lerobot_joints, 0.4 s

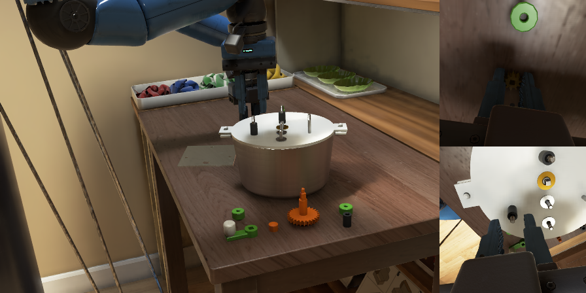R joints -20 -3 103 0 -99 -47, 397 -101 178, 1 0 -100, 92 -39 1, 28. L joints 3 18 45 0 -63 -92, 493 239 14, 1 0 -100, -100 -2 -1, 21. Torso joints 845. Base. Camera 129 -961 447, 21 91 -36, 96 -25 -8
{"right_j1.pos": -20.0, "right_j2.pos": -3.3, "right_j3.pos": 102.9, "right_j4.pos": -0.1, "right_j5.pos": -99.2, "right_j6.pos": -47.4, "right_grip.pos": 30, "left_j1.pos": 3.3, "left_j2.pos": 17.9, "left_j3.pos": 45.0, "left_j4.pos": 0.2, "left_j5.pos": -62.6, "left_j6.pos": -92.4, "left_grip.pos": 22, "t1.pos": 845.0, "forward.pos": 0.0, "left.pos": 0.0, "turn_left.pos": 0.0}

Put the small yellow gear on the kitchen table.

{"right_j1.pos": -20.1, "right_j2.pos": -3.1, "right_j3.pos": 102.1, "right_j4.pos": -0.1, "right_j5.pos": -98.9, "right_j6.pos": -47.3, "right_grip.pos": 30, "left_j1.pos": 3.2, "left_j2.pos": 17.9, "left_j3.pos": 45.0, "left_j4.pos": 0.2, "left_j5.pos": -62.5, "left_j6.pos": -92.3, "left_grip.pos": 0, "t1.pos": 844.9, "forward.pos": 0.1, "left.pos": 0.2, "turn_left.pos": 0.0}
